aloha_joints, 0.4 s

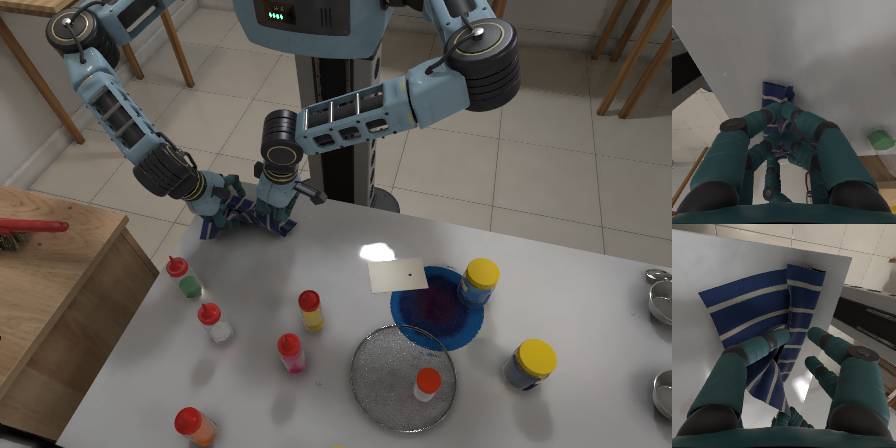R joints 77 30 -98 85 -77 83 49, 405 -90 46, -41 12 -90, -91 -9 40, 18, tips 19 -2 128, 19 32 131, -19 32 131, -19 -32 131. L joints 93 29 -112 105 -86 57 65, 408 23 74, -6 -23 -97, 99 -14 -2, 0, tips 19 3 132, 19 -8 133, -19 -10 133, -19 4 133. Torso joints 666. Base. Camera 867 312 735, -56 -20 -80, -29 96 -4
[1.625, 0.498, -1.956, 1.835, -1.495, 1.001, 1.142, 0.00, 0.019, 0.003, 0.132, 0.019, -0.008, 0.133, -0.019, -0.010, 0.133, -0.019, 0.004, 0.133, 1.335, 0.519, -1.709, 1.489, -1.335, 1.447, 0.856, 0.16, 0.019, -0.002, 0.128, 0.019, 0.032, 0.131, -0.019, 0.032, 0.131, -0.019, -0.032, 0.131, 0.666, 0.000, 0.000, 0.000]

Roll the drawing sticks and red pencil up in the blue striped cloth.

[1.615, 0.477, -1.947, 1.780, -1.439, 1.048, 1.096, 0.00, 0.019, -0.008, 0.127, 0.019, 0.009, 0.125, -0.019, 0.008, 0.125, -0.019, -0.012, 0.124, 1.345, 0.613, -1.703, 1.551, -1.330, 1.446, 0.866, 0.16, 0.019, -0.002, 0.128, 0.019, 0.032, 0.132, -0.019, 0.033, 0.131, -0.019, -0.032, 0.132, 0.666, 0.000, 0.000, 0.000]
